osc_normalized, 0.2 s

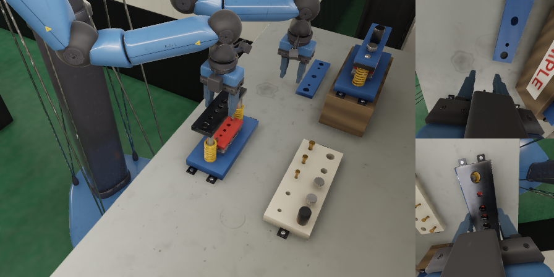R 392 135 142, 0 0 -100, -97 -26 0, 56. L 405 439 83, 0 0 -100, 97 26 0, 41. Base. Camera 878 -406 789, -48 49 -73, 71 71 0

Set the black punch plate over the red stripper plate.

[0.065, 0.017, -0.014, 0.000, 0.000, 0.000, 0.03, 0.000, 0.000, 0.000, 0.000, 0.000, 0.000, 0.12, 0.000, 0.000, 0.000]
